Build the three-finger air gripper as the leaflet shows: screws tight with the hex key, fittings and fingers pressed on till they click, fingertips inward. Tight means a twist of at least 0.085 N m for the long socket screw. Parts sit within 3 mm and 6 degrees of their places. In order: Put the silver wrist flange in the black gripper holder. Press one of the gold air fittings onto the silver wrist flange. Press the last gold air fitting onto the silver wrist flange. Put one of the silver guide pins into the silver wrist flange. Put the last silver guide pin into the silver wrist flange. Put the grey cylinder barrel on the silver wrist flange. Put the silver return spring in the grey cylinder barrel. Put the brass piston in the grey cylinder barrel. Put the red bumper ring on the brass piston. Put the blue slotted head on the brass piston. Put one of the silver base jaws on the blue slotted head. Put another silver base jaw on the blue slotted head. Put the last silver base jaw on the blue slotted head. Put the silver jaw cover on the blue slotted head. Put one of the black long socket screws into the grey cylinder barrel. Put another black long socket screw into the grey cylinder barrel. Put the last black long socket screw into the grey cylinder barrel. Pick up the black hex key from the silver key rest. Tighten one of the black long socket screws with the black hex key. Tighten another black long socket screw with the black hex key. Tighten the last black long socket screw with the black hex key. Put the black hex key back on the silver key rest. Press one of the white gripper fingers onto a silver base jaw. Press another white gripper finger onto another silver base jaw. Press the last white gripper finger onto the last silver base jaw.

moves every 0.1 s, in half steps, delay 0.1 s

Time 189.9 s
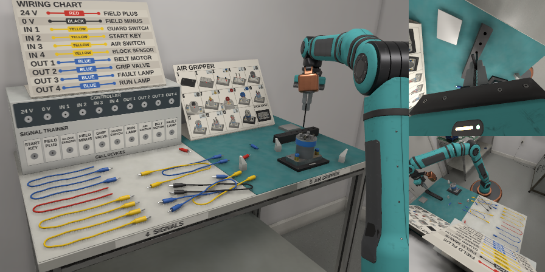C520 R600591577495599488592499460004

R474442427504494498500
R465438400508490496500
R458442378508488496500
R455446364510486497500
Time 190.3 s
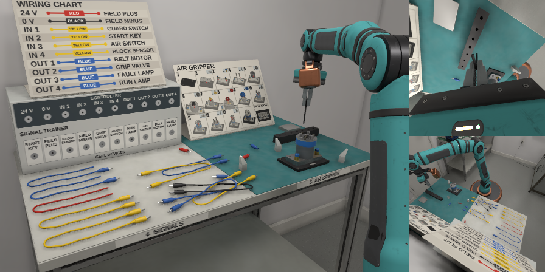C520 R596584566497599490593500464004

R455450358508486498500
R453452357508486498500
R453454359510486497500
R455462364510486497500
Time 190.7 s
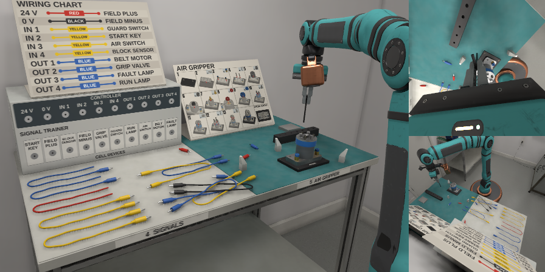C520 R588575541499600496596500472004

R458474374508488498500
R463490392
R476506427502496500500
R486518457
